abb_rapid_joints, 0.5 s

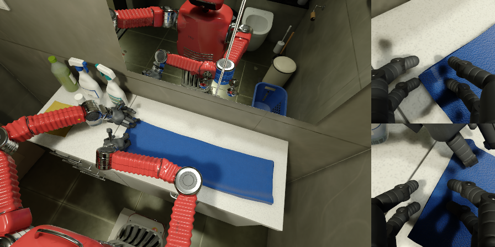R joints 102 -2 -93 96 -128 75 -17, 544 192 37, 61 28 -74, 50 -86 8, 39, tips 18 -27 147, 18 28 147, -18 28 147, -18 -28 147. L joints 115 48 -115 93 -74 35 -90, 682 183 30, 47 -48 -74, -64 -76 8, 39, tips 18 27 147, 18 -27 147, -18 -27 147, -18 27 147. Torso joints 314. Camera 257 -206 922, 48 11 -87, 32 -95 5
T_ROB_R: MoveAbsJ [102.5,-1.7,-93.4,95.9,-128.0,75.4,-17.3], vmax, fine, tool0;
T_ROB_R: g_MoveTo 39.0;
T_ROB_R: Set_thumb [18.3,-27.5,146.9];
T_ROB_R: Set_index [18.4,27.6,146.7];
T_ROB_R: Set_middle [-18.4,27.5,147.2];
T_ROB_R: Set_ring [-18.4,-27.8,147.2];
T_ROB_L: MoveAbsJ [115.1,47.7,-114.9,92.7,-74.2,35.2,-90.1], vmax, fine, tool0;
T_ROB_L: g_MoveTo 38.8;
T_ROB_L: Set_thumb [18.5,27.5,146.8];
T_ROB_L: Set_index [18.4,-27.3,146.6];
T_ROB_L: Set_middle [-18.4,-27.3,146.6];
T_ROB_L: Set_ring [-18.4,27.5,147.0];
Set_torso [313.8];

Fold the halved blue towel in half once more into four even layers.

T_ROB_R: MoveAbsJ [101.5,-1.6,-94.4,95.8,-129.0,74.8,-16.8], vmax, fine, tool0;
T_ROB_R: g_MoveTo 30.4;
T_ROB_R: Set_thumb [18.3,-21.6,145.3];
T_ROB_R: Set_index [18.4,20.4,145.2];
T_ROB_R: Set_middle [-18.4,19.3,145.2];
T_ROB_R: Set_ring [-18.4,-19.4,145.0];
T_ROB_L: MoveAbsJ [114.9,47.7,-115.2,93.1,-75.0,34.7,-89.3], vmax, fine, tool0;
T_ROB_L: g_MoveTo 0.0;
T_ROB_L: Set_thumb [18.5,8.4,141.2];
T_ROB_L: Set_index [18.4,-2.0,138.5];
T_ROB_L: Set_middle [-18.4,-1.6,138.5];
T_ROB_L: Set_ring [-18.4,1.1,138.0];
